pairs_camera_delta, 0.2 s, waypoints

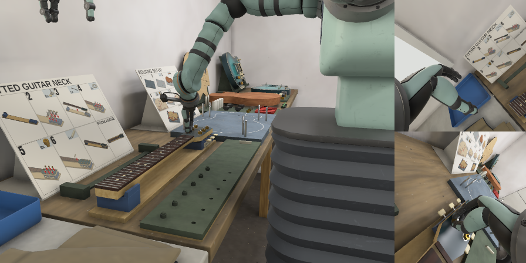R -32 -7 1164, 0 97 24, 12 -24 96, 2, tips 14 32 104, 21 46 105, 5 47 104. L -228 -209 596, 0 97 24, 94 8 -32, 70, tips 12 2 105, 18 -80 105, 3 -81 105. Base. Camera 329, 0 -97 -24

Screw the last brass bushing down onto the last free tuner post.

R: position x=-1 y=+0 z=+2 rotation rx=-0.1 ry=-0.1 rz=+0.0 grip=-2 thumb thumb_x=+0 thumb_y=+3 thumb_z=-1 index index_x=-1 index_y=-2 index_z=-1 middle middle_x=+0 middle_y=-2 middle_z=+0 | L: position x=+0 y=+0 z=+2 rotation rx=-0.2 ry=+0.0 rz=+0.0 thumb thumb_x=+0 thumb_y=+0 thumb_z=+0 index index_x=+0 index_y=+0 index_z=+0 middle middle_x=+0 middle_y=+0 middle_z=+0 | base forward=+0 left=+0 turn_left=+0.0
